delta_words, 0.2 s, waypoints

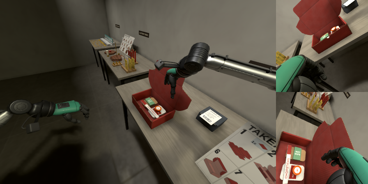R 159 293 388, 4 100 2, -3 -2 100, 91, tips 15 -6 125, 21 100 126, 4 100 125, -12 100 122, -28 100 105. L -279 420 296, 13 99 11, -76 17 -62, 21, tips 15 -29 124, 21 -65 125, 4 -65 125, -13 -65 121, -27 -67 109. Base. Head -5 35. Camera 1364, 0 63 78, 100 -1 0

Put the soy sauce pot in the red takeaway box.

R right 33 up 20 near 31 tipnear 1 cw 8 close 3t500502501i500498500m500498501r500499500l500500500 L right 0t500500500i500500500m500500500r500500500l500500500 B500500500
